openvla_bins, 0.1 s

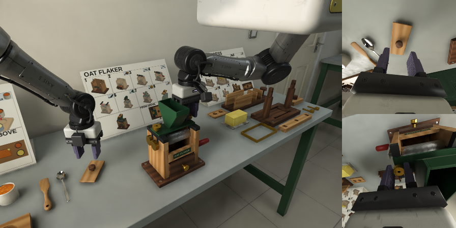R 57 -2 683, 1 89 45, -83 26 -50, 25. L -266 124 672, 0 89 45, 100 1 -3, 44. Base. Camera 1349, -1 -89 -45

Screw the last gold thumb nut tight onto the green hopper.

128 128 128 128 129 128 108 128 128 128 128 128 128 120 128 128 128
